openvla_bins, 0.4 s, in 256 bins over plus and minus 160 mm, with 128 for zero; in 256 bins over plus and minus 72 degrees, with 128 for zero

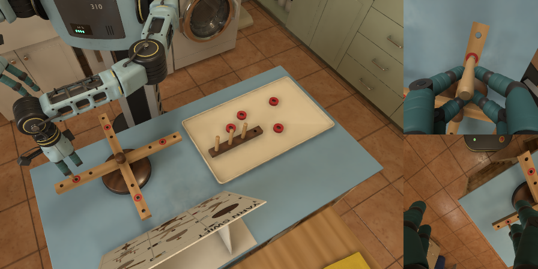R -532 -119 773, 0 55 84, 100 5 -3, 112, tips 19 -66 131, 19 66 131, -19 66 131, -19 -66 131. L -377 88 811, 4 59 81, -67 -59 46, 7, tips 19 10 130, 19 -13 131, -19 -4 130, -19 6 130. Base. Camera 1689, 1 -55 -83

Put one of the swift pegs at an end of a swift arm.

128 128 128 128 128 128 255 128 128 128 128 128 128 128 128 128 128 128 128 129 128 130 128 128 128 0 128 128 128 128 128 128 128 128 128 128 128 128 128 128 128
